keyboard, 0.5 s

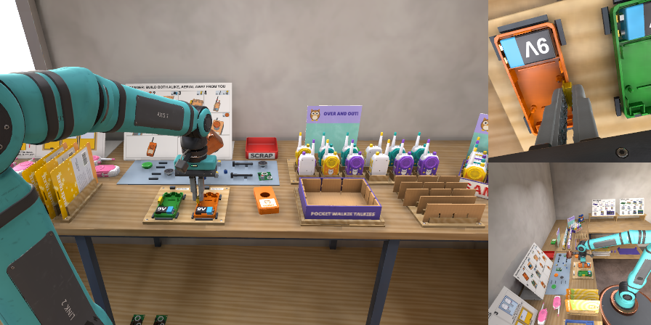R -141 488 793, -1 100 -4, -100 -1 4, 8. Base. Camera 523, -1 43 90, 100 2 0

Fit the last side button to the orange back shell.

> a3 x8
